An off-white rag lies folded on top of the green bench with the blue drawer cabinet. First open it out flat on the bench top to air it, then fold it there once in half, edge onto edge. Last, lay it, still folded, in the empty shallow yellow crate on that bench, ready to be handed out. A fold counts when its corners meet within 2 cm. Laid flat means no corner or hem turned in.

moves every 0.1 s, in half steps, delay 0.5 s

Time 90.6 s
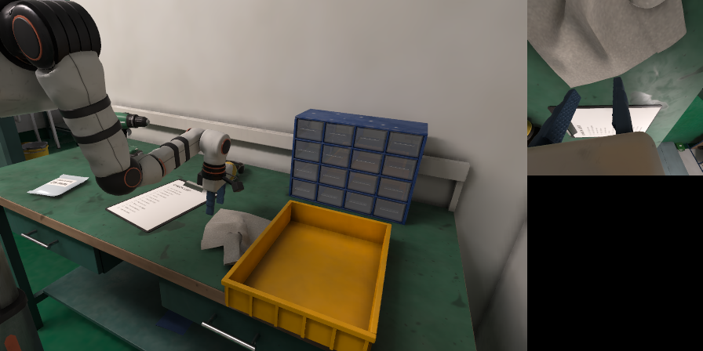C523 R465618445490599502473499404065e427565392

R502548497
R502548497
R501532498
R500516500
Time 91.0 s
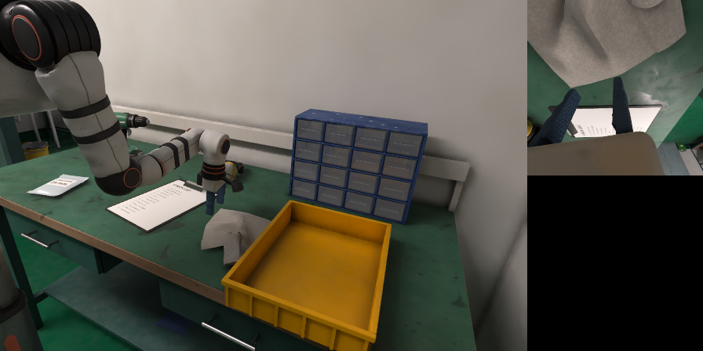C523 R465618445490599502472499404065e427565392

hold
R498502499500500500503
hold
hold
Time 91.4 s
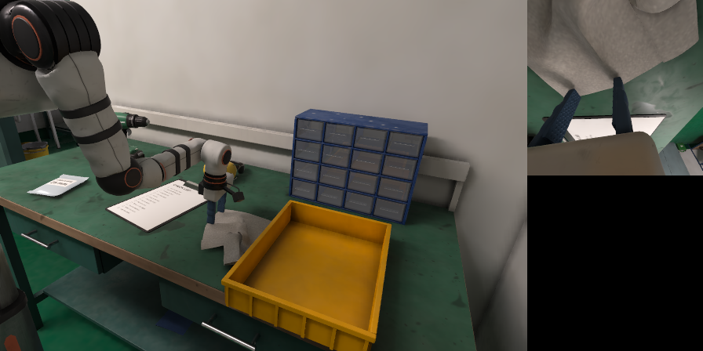C523 R465627445490599502472499404065e428565392

hold
hold
hold
R497502501
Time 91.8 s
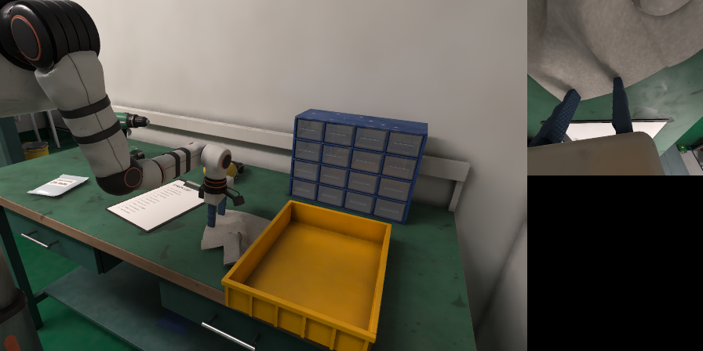C523 R465628445490599503472500404064e428565392

R496504500
R491504504497502501500
R481504512497506501500
R471504520499508502500
R467504524499510502500
R463504529497512501500
R461504530497514501500
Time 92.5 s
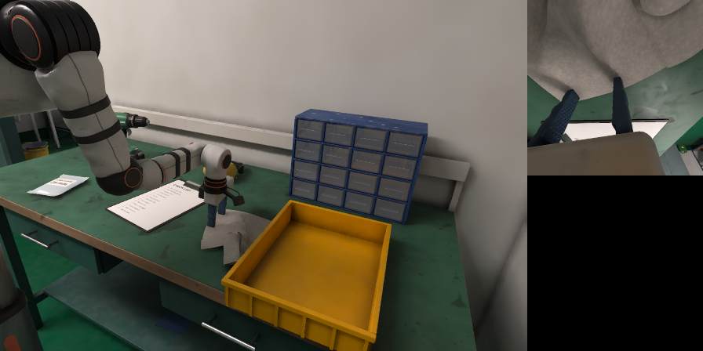C523 R465628445491600503472500404067e427565392

R464506525499512502500
R469506521499508502500
R477504514499506502500
R488504509
